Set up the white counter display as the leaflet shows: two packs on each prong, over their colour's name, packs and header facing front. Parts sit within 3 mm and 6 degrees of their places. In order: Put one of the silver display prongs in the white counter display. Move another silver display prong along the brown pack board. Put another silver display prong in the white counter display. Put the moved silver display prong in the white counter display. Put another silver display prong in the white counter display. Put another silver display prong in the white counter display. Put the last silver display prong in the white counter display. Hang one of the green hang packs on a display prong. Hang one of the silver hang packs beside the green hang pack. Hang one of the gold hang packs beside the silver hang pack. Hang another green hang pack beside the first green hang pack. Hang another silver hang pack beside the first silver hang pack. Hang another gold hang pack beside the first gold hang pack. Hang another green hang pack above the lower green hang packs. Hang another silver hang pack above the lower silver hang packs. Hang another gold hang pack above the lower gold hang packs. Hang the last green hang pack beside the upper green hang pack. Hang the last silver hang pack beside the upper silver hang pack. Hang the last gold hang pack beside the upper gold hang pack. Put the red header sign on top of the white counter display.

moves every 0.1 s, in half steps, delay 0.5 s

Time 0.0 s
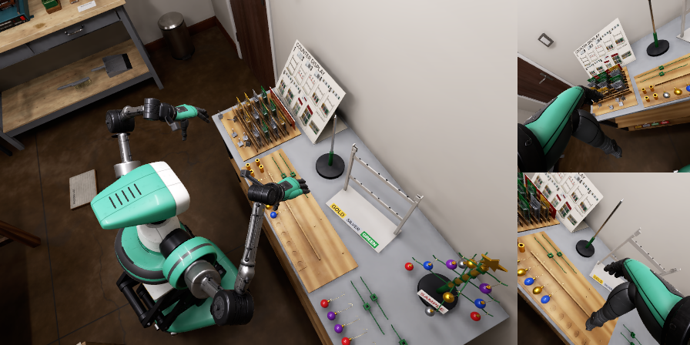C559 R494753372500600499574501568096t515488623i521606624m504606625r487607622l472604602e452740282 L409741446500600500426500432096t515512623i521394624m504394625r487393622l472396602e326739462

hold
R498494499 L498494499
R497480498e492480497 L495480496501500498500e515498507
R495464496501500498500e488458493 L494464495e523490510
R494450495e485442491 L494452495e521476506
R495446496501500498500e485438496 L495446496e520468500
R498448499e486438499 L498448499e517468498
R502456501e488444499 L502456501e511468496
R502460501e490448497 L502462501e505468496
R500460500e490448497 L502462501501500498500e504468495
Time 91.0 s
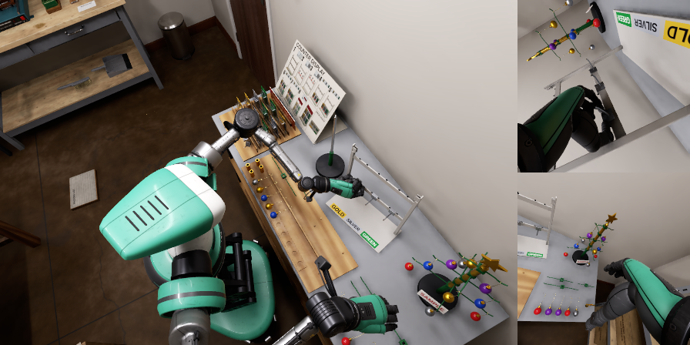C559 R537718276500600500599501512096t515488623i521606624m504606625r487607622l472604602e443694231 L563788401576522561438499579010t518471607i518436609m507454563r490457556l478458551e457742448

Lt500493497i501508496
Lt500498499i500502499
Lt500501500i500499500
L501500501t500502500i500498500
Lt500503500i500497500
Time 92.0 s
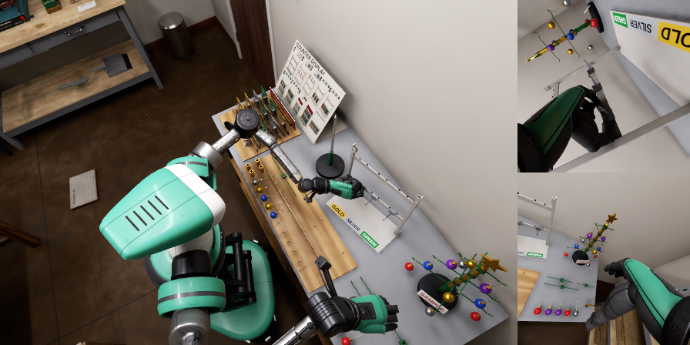C559 R537718276499600500599501512096t515488623i521606624m504606625r487607622l472604602e443694231 L563789401576522561438498578013t519473607i518435608m507454563r490457556l478458551e458742448

Lm500500505r500500504l500500503
L494498497i500500499m500501505l500500503
L490496493t500498500r500501504l501501503
L483494485i500502499r500501502l501501502
L479494484t501495499i501505499m500500498r500501499l501500500
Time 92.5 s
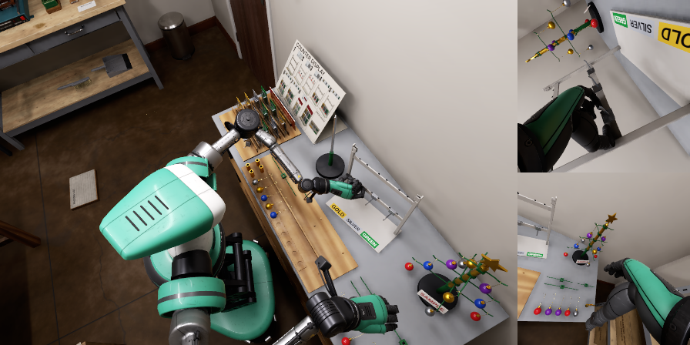C559 R537718276499600500599501512096t515488623i521606624m504606625r487607622l472604602e443694231 L563789401576522561438498578020t517478606i517430608m507455570r490458562l478460556e458742448

L486496491t500499500i500501500m500500501r500500501l500500501
L496498496i500498500r500500501l500500501
Lt500501501i499497501
L500500500
hold
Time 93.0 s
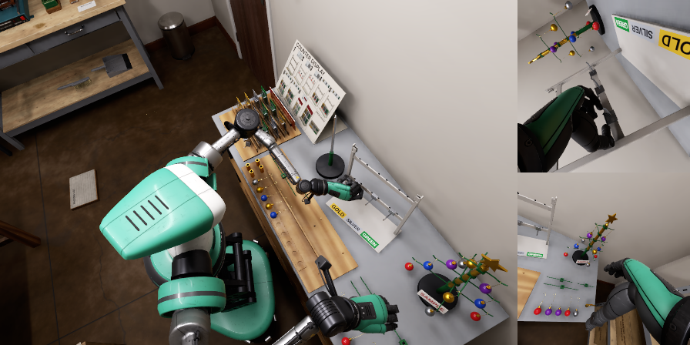C559 R537718276499600500599501512096t515488623i521606624m504606625r487607622l472604602e443694231 L560788399576522561438498578016t516476606i517432607m507456573r490460565l479461559e457742448

hold
L492498494
L483496488
L474492484499500501500
L461490485497500503500e491488508
L443488498496500507500
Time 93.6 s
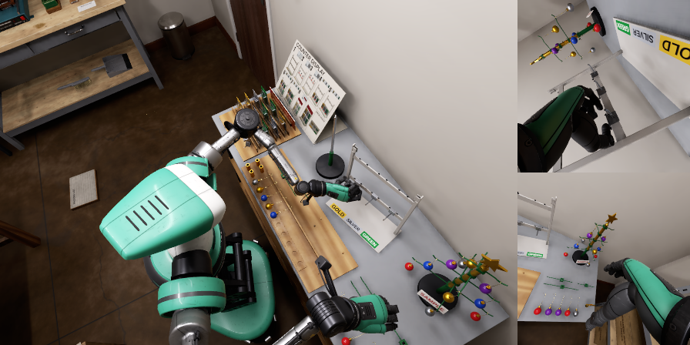C559 R537718276499600500599501512096t515488623i521606624m504606625r487607622l472604602e443694231 L560788398576522561438498578017t517476607i517430608m506456575r490460566l479461560e457742448

L429492515491500511500
L419496540488500514500
L417500561488500517500
L418504574487500518500
L421506577485500519500
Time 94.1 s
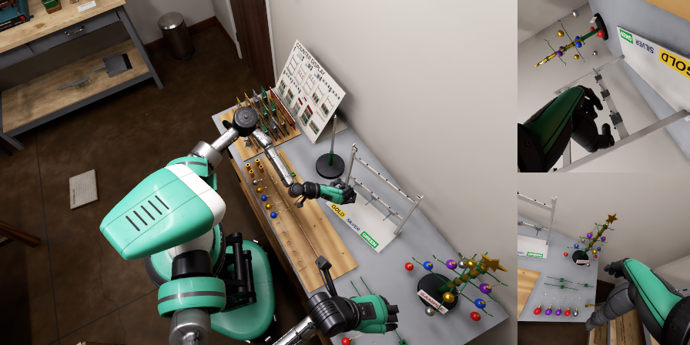C559 R537718276499600500599501512096t515488623i521606624m504606625r487607622l472604602e443694231 L548786396576526560438498579017t517476607i517430608m506456575r490460566l479461560e454740451

L422508578485502519500
L422506578484502521500
L422506578484500524500
L424506577482500522500e365530484
L424506577482502522500
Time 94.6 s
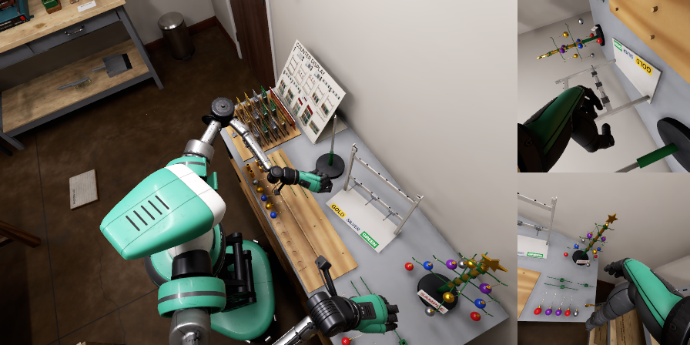C559 R537718276499600500599501512096t515488623i521606624m504606625r487607622l472604602e443694231 L528788411571543556439498579017t517476607i517430608m506456575r490460566l479461560e426740465

L423506575481502523500
L421506577482500525500e405498463
L421504577484500524500e421502462
L421504577482502522500e432506462
L421506577482502522500e443508466
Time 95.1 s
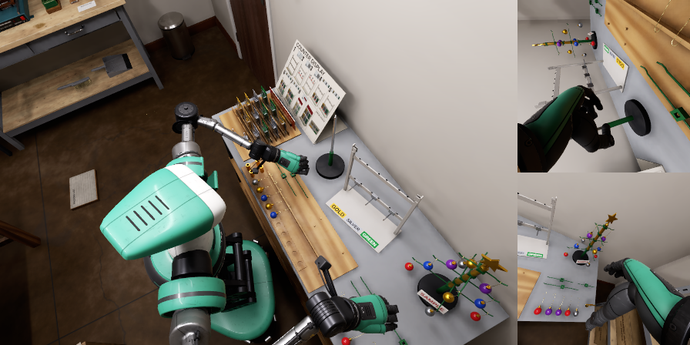C559 R537718276499600500599501512096t515488623i521606624m504606625r487607622l472604602e443695231 L507790432561564547440498580017t517476607i517430608m506456575r490460566l479461560e388746464

L420506575484502524500e460508472
L420506575482500525500e468508478
L420508575482500522500
L417510575482502522500
L417514575484502524500
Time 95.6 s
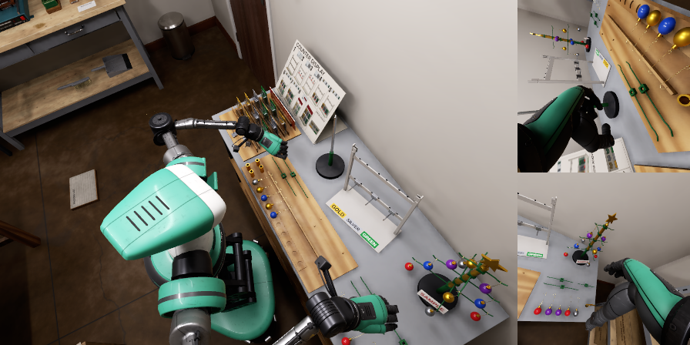C559 R537718276499600500599501512096t515488623i521606624m504606625r487607622l472604602e443695231 L485793452546582534442498581017t517476607i517430608m506456575r490460566l479461560e367747454

L420516575485500522500
L420520575485500522500
L418524574487500521500
L420530572488500519500e512496510
L421536568488502519500e518498513
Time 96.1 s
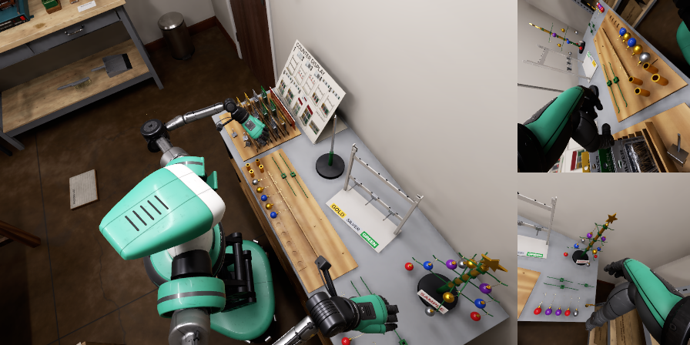C559 R537718276499600500599501512096t515488623i521606624m504606625r487607622l472604602e443694231 L462796471528594520443499582017t517476607i517430608m506456575r490460566l479461560e362748450

L429544561488502517500e524502516
L439550552491500514500e524500516
L455550537494500511500
L472546523495500510500
L487534512498500507500
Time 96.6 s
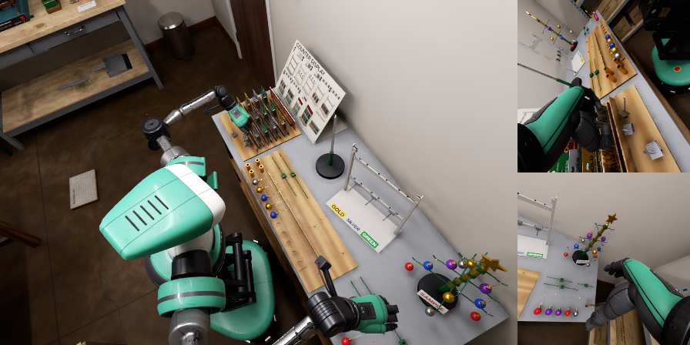C559 R537718276500600500599500512096t515488623i521606624m504606625r487607622l472604602e443694231 L440803490511599507444500583017t517476607i517430608m506456575r490460566l479461560e364747452

L494522505
L499510501
hold
L500500500
hold
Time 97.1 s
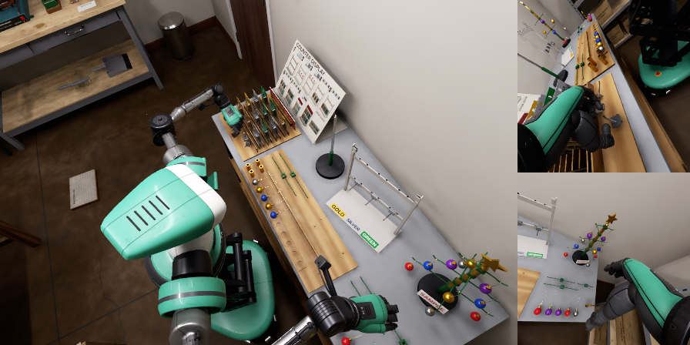C559 R537718276500600500599500512096t515488623i521606624m504606625r487607622l472604602e443695231 L429816498502600500444501583017t517476607i517430608m506456575r490460566l479461560e370748456

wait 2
L499508499499500501500
L499518499
L500524500
L500522500
L500518500
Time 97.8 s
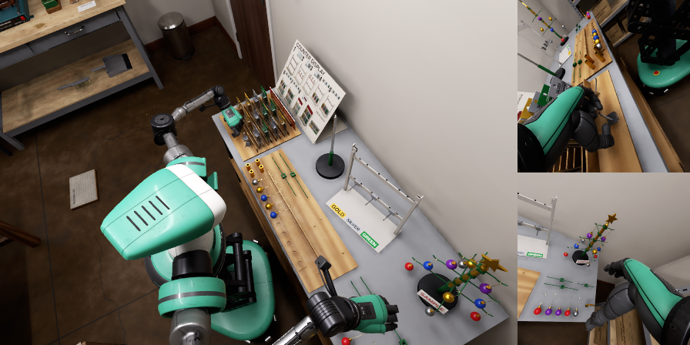C559 R537718276499600500599501512096t515488623i521606624m504606625r487607622l472604602e443695231 L429817498501600501444500583017t517476607i517430608m506456575r490460566l479461560e371748456

L500512500
L500506500
L500502500
hold
hold
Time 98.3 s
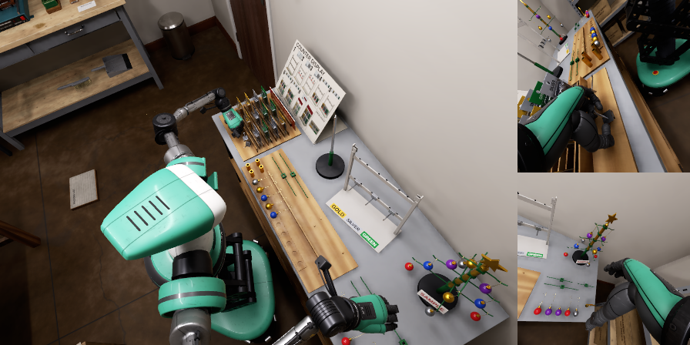C559 R537718276499600500599501512096t515488623i521606624m504606625r487607622l472604602e443695231 L429822498500600500444500583017t517476607i517430608m506456575r490460566l479461560e372749457

hold
Lt501495500i501505500
hold
Li501505500
Li500505500
Lt500501499i500502499m500500499
Lt500497497i501505497m500500497r500500498l500500498
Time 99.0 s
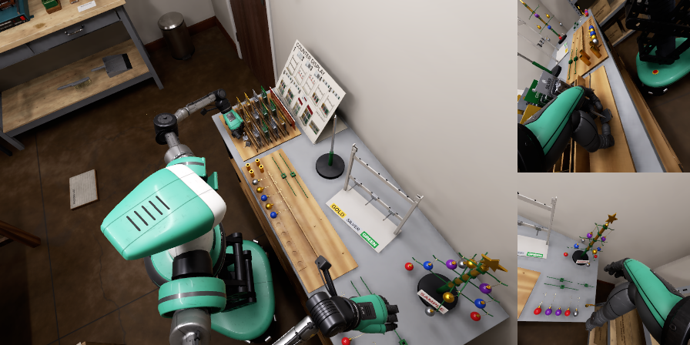C559 R537718276500600500599501512096t515488623i521606624m504606625r487607622l472604602e443695231 L429824498501600500444500583013t517473607i517433608m506456575r490460566l479461560e373749457

Lt500495497i501505497r500500497l501500497
Lt500498499i500502499m500500497r500500497
Lm500500497r500500497l501500497
Li501503499m500500497
Lt500498499i501504498m500500497r500499498l500499498
Li501505498m500500497r500499498
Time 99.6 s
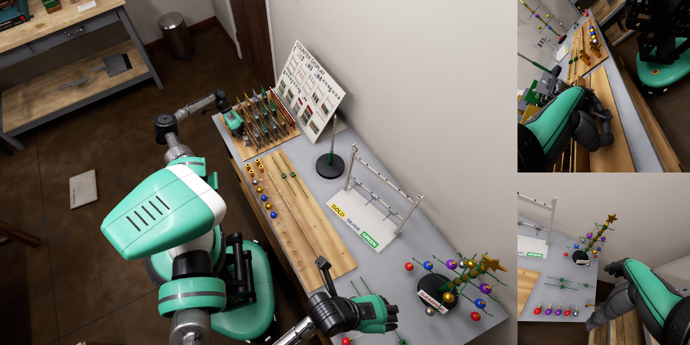C559 R537718276499600500599501512096t515488623i521606624m504606625r487607622l472604602e443695231 L429823498501600500444500583010t518472606i518436607m507456573r490460565l478461559e372749457

Lt500495499i501508497r500499498l500499499
Lt500494499m500500498r500499498l500499498
Lt500494498i501509496r500499498
L500500500t500493497m500499498r500499498
L500496500t501492497i502510496m500499498r500499498l500500499
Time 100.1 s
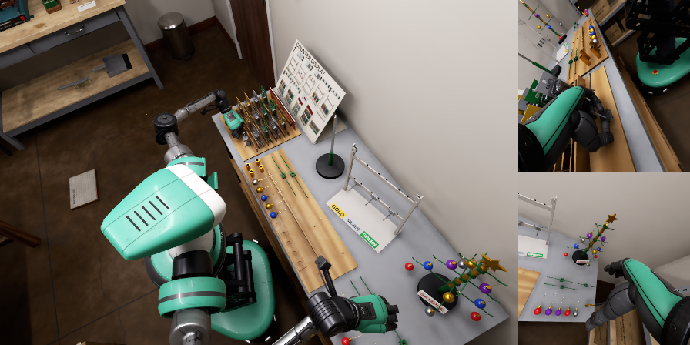C559 R537718276500600500599501512096t515488623i521606624m504606625r487607622l472604602e443695231 L429823498500600500444500583010t518471606i518436608m507456568r490459561l479460555e372749457

L500488500
L500478500
L499474499500496500500t499492496m500500499r499500499l500499499
L499476499500488500500
L499478501500480500500
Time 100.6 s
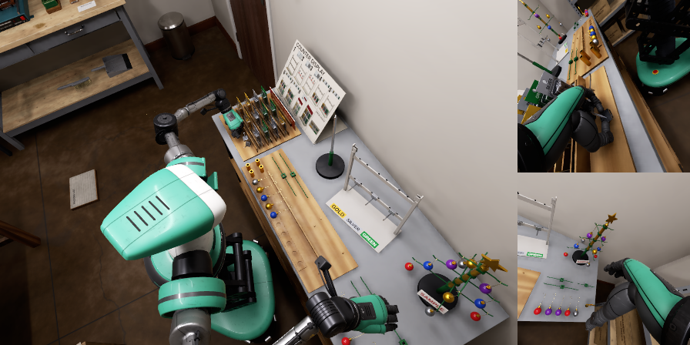C559 R537718276499600500599501512096t515488623i521606624m504606625r487607622l472604602e443695231 L429823498500600500444500583010t518471606i518436608m507455565r490458558l478459553e372749457

L499480501499474499500
L499482501499470499500
L496484501500466500500
L496486501500464500500
L496490501500464500500
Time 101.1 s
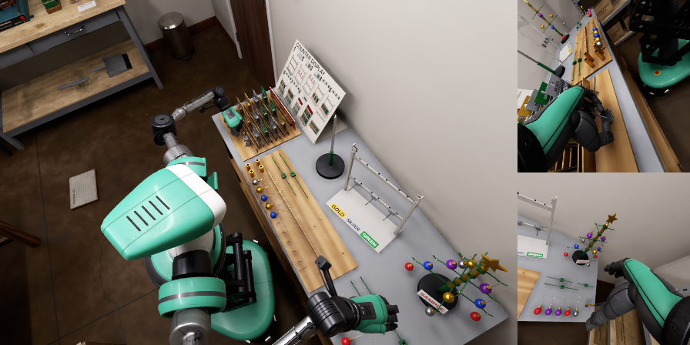C559 R537718276499600500599501512096t515488623i521606624m504606625r487607622l472604602e443695231 L429818498500600501439500580010t518471607i518437608m507455563r490457556l478458551e369748455

L497492503500464500500
L497494503499462499500
L497494503499462499500
L494496503500464500500
L494496503500464500500e475502474
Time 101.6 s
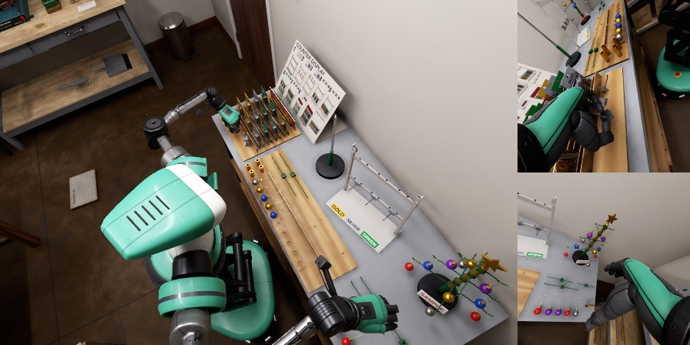C559 R537718276499600500599501512096t515488623i521606624m504606625r487607622l472604602e443695231 L428813499501600501418500558010t518471607i518437608m507455563r489457556l478458551e361747450

L494498503500464500500
L497498503500464500500
L497500503500464500500
L496500504500464500500
L496500504500464500500
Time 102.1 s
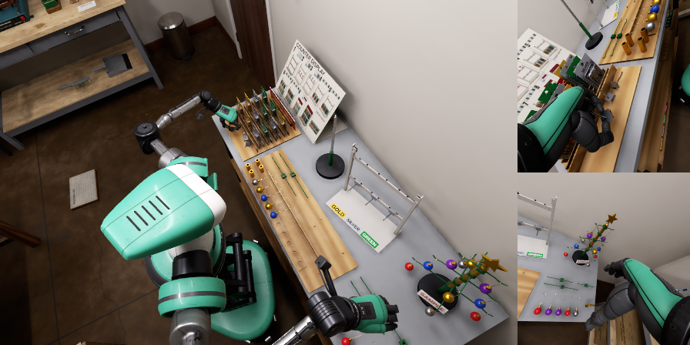C559 R537718276499600500599501512096t515488623i521606624m504606625r487607622l472604602e443695231 L427812500500600500403500522010t518471607i518437608m507455563r489457556l478458551e354746443

L496500504500464500500
L497500503500464500500
L497502503500464500500
L496502504500464500500
L496502504500464500500
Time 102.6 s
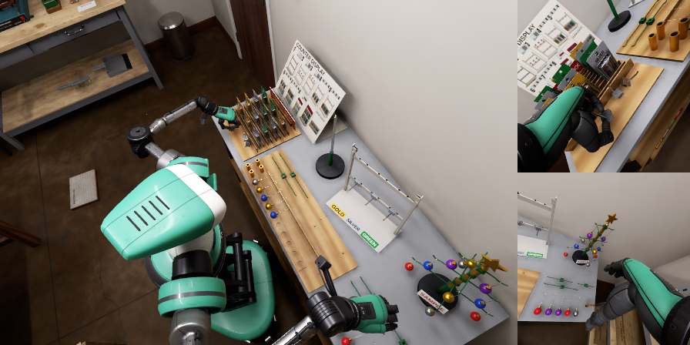C559 R537718276499600500599501512096t515488623i521606624m504606625r487607622l472604602e443695231 L426812500500600501400500491010t518471607i518437608m507455563r489457556l478458551e350742438

L496500504500462500500
L496502504500462500500
L496502504500464500500
L498502504500464500500e546418520
L500504503500464500500e545436518
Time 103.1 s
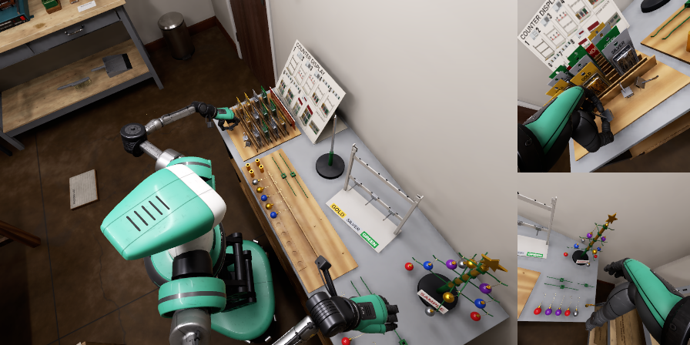C559 R537718276500600500599501512096t515488623i521606624m504606625r487607622l472604602e443695231 L425813502500600500409500458010t518471607i518437608m507455563r489457556l478458551e349732436

L500504500499466499500
L497504503499464499500
L494504505500462500500
L496506504500462500500
L497508506500462500500
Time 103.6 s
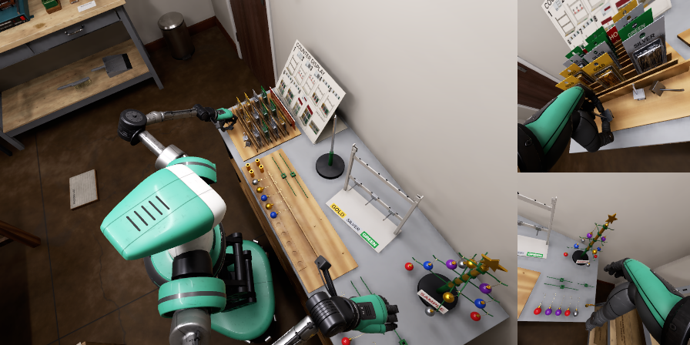C559 R537718276500600500599500512096t515488623i521606624m504606625r487607622l472604602e443695231 L424814503500600501429500430010t518471607i518437608m507455563r489457556l478458551e358713439

L498508504499464501500
L500510503500466503500
L500512503501466501500
L499512501500470500500
L499510501500478500500
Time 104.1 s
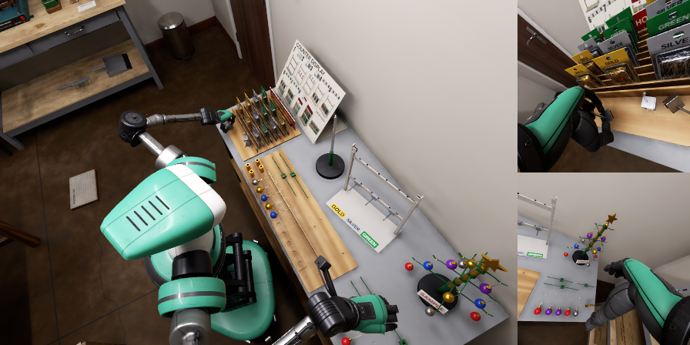C559 R537718276500600500599500512096t515488623i521606624m504606625r487607622l472604602e443695231 L423815504501600500459500409010t518471607i518437608m507455563r489457556l478458551e352725438

L500510500500484500500
L501508499500490500500
L500504500499494501500
hold
hold
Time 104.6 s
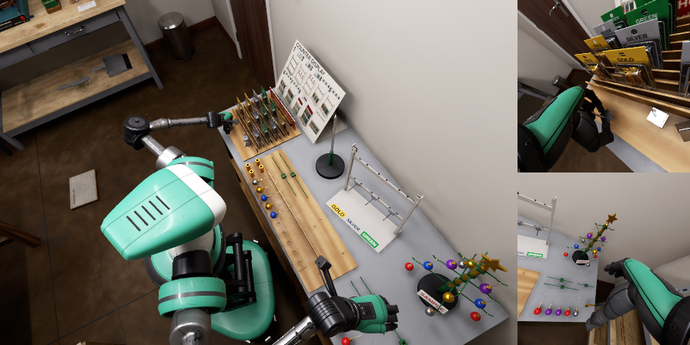C559 R537718276500600500599501512096t515488623i521606624m504606625r487607622l472604602e443695231 L423818504500600500485500401010t518471607i518437608m507455563r489457556l478458551e353731441

hold
hold
hold
L499504499
L497508500503500500500
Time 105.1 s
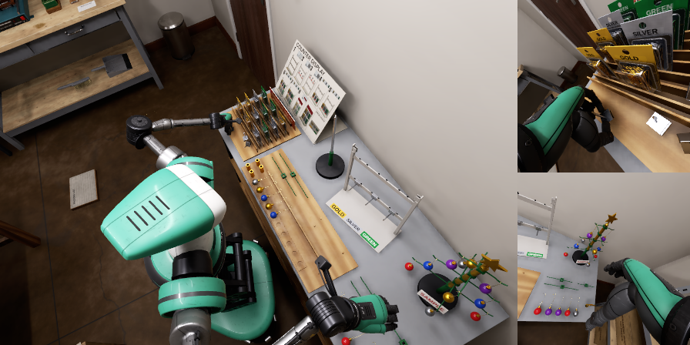C559 R537718276500600500599501512096t515488623i521606624m504606625r487607622l472604602e443695231 L423819504500600500492500400010t518471607i518437608m507455563r489457556l478458551e354732442

L499510501
L500514500
L500512500
L500508500
L500506500
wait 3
